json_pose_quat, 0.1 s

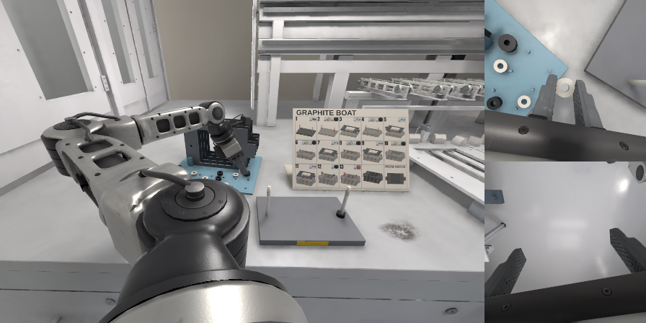R 160 -554 1023, 0 0 -100, 0 100 0, 110. L 188 630 936, 43 4 -90, 9 -100 0, 23. Base. Head 77 28. Camera 61 89 1256, 20 86 -47, 97 -23 0
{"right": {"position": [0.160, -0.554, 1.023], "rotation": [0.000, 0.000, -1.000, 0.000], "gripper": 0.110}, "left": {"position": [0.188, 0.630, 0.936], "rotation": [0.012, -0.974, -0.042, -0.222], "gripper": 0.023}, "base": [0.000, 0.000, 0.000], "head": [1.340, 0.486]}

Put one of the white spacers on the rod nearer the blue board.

{"left": {"position": [0.195, 0.586, 0.969], "rotation": [-0.009, -0.975, 0.035, -0.221], "gripper": 0.000}, "head": [1.338, 0.486]}
